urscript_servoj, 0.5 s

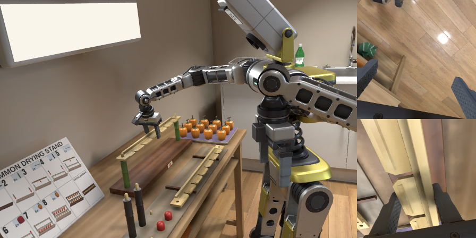R joints 81 51 -93 70 -102 90 -39, 498 -410 945, -12 -22 -97, 87 -50 1, 46. L joints 105 107 -77 134 -73 113 -151, 220 400 1131, 0 0 -100, 0 100 0, 110. Torso joints 483. Base. Camera 477 1035 1489, -7 -95 -31, -99 10 -9
servoj([1.4160, 0.8854, -1.6281, 1.2245, -1.7738, 1.5645, -0.6821]) # right
rq_move(149) # right
servoj([1.8413, 1.8746, -1.3464, 2.3352, -1.2812, 1.9708, -2.6311]) # left
rq_move(0) # left
set_torso([0.483])
set_base([0.000, 0.000, 0.0000])

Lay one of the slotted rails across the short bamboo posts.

servoj([1.4032, 0.8799, -1.6310, 1.2173, -1.7783, 1.5524, -0.6788]) # right
rq_move(112) # right
set_base([0.000, 0.000, -0.0003])
